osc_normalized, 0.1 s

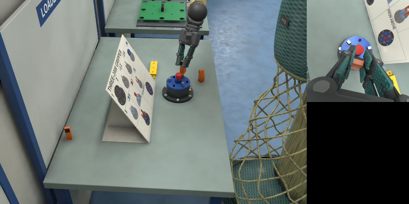R 510 -221 158, 31 35 -88, 75 -66 0, 20. Base. Camera 821 990 944, -11 -77 -63, -99 15 0

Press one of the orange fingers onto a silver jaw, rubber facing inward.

[-0.006, 0.000, -0.013, 0.000, 0.000, 0.000, 0.99, 0.000, 0.000, 0.000]
